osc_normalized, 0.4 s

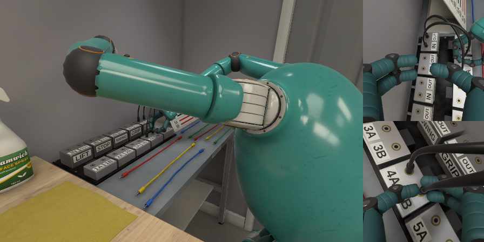R 544 117 914, 36 61 -71, 93 -23 28, 5, tips 0 -14 130, 12 4 131, -12 11 130. L 606 197 1099, 41 -59 -70, -91 -31 -27, 16, tips 0 17 129, 12 -16 131, -12 -16 131. Base. Camera -151 655 1262, 65 -69 -33, -72 -69 3

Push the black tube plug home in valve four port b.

[0.000, 0.000, 0.000, 0.000, 0.000, 0.000, 1.00, 0.000, 0.129, -0.080, 0.000, -0.085, -0.059, 0.000, -0.106, -0.056, 0.000, 0.000, 0.000, 0.000, 0.000, 0.000, 0.74, 0.000, 0.000, 0.000, 0.000, 0.000, 0.000, 0.000, 0.000, 0.000, 0.000, 0.000, 0.000]
